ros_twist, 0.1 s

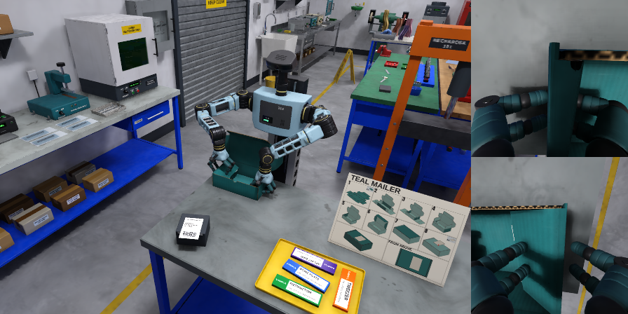R 511 -110 55, 0 13 -99, 4 -99 -13, 57, tips 19 -37 119, 19 36 119, -19 37 119, -19 -36 119. L 500 127 2, 0 -1 -100, 6 -100 1, 6, tips 19 14 107, 19 -8 103, -19 -8 103, -19 12 105. Base. Camera 1651 610 950, -75 -42 -51, -50 86 2

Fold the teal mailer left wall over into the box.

right_twist: {linear: {x: 0.005, y: 0.013, z: -0.060}, angular: {x: -0.38, y: 0.00, z: 0.01}}
right_gripper: {position: 0.058}
right_thumb: {thumb_x: 0.000, thumb_y: 0.000, thumb_z: 0.000}
right_index: {index_x: 0.000, index_y: 0.000, index_z: 0.000}
right_middle: {middle_x: 0.000, middle_y: 0.000, middle_z: 0.000}
right_ring: {ring_x: 0.000, ring_y: 0.000, ring_z: 0.000}
left_twist: {linear: {x: 0.000, y: 0.000, z: 0.000}, angular: {x: 0.00, y: 0.00, z: 0.00}}
left_gripper: {position: 0.004}
left_thumb: {thumb_x: 0.000, thumb_y: 0.000, thumb_z: 0.000}
left_index: {index_x: 0.000, index_y: 0.000, index_z: 0.000}
left_middle: {middle_x: 0.000, middle_y: 0.000, middle_z: 0.000}
left_ring: {ring_x: 0.000, ring_y: 0.000, ring_z: 0.000}
cmd_vel: {linear: {x: 0.000, y: 0.000}, angular: {z: 0.00}}
